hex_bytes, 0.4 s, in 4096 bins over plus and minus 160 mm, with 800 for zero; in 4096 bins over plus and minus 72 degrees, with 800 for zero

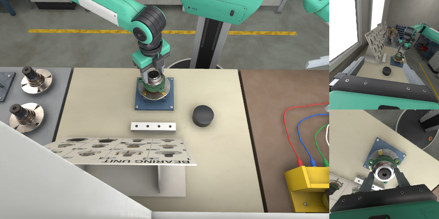R -37 585 441, 1 100 1, 77 -1 64, 59. L 373 411 280, -97 24 -7, -8 -3 100, 110. Camera 717, 0 89 46, 100 0 0

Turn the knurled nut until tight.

80880A7FD7FF7FF931A4D800800800800800800000
